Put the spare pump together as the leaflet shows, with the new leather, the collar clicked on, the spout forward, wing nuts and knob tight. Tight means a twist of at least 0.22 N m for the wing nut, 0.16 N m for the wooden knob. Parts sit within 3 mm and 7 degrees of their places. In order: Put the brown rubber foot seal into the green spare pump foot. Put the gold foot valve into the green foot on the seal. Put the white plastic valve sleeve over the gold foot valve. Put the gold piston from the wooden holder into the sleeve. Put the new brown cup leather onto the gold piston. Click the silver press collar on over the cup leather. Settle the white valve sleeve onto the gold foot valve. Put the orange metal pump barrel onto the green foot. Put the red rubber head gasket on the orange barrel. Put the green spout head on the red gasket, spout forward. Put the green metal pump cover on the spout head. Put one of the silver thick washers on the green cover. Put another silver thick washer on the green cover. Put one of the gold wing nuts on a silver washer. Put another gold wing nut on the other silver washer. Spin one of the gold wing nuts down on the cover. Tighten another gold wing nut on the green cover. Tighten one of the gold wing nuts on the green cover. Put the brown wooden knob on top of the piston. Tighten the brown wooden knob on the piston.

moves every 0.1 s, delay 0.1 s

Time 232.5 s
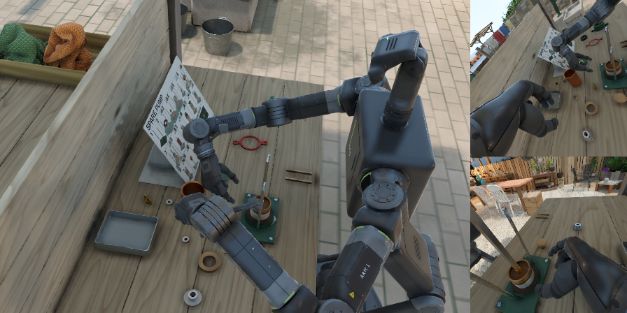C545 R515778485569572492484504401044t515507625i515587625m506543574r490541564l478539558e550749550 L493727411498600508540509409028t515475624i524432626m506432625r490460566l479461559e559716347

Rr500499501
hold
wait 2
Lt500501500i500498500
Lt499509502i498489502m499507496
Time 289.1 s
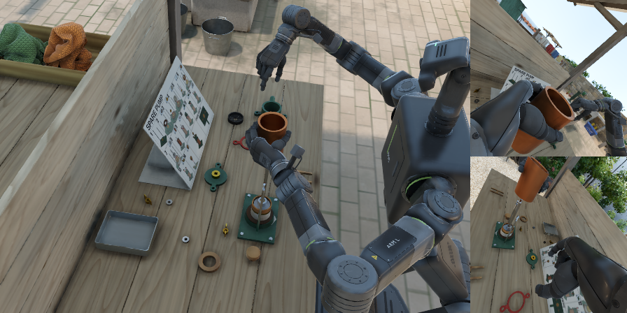C545 R543726558495600492436491424044t515507625i515587625m506543574r490540566l478539559e619723598 L539711484528507596596506471071t514500625i519413625m503414626r487414622l471415609e568698357

hold
hold
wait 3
L502496498l501503500
hold
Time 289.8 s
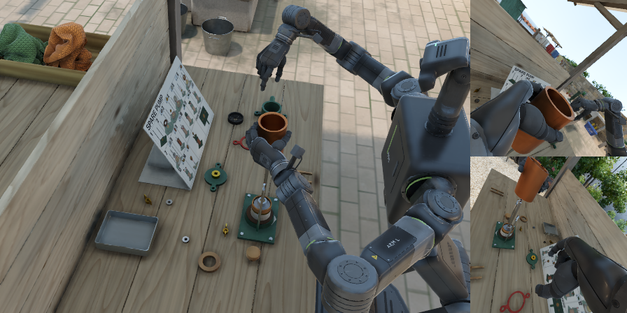C545 R543726558495600492436491424044t515507625i515587625m506543574r490540566l478539559e619723598 L539711484528508596596506471071t514500625i519413625m503414626r487414622l471415609e568698357

hold
hold
L501501499499500501500
L501506499498500502500
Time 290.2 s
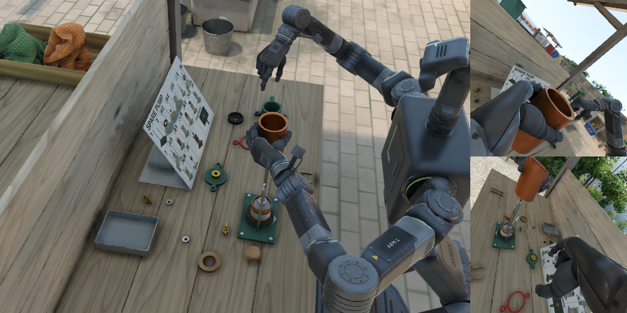C545 R543726558495600492436491424044t515507625i515587625m506543574r490540566l478539559e619723598 L539712484528508596596506471071t514500625i519413625m503414626r487414622l471415609e568698357

L502513499497500502500e498504502
L503516499498500502500e498506502
L503523499e497513502
L502527499e498523500
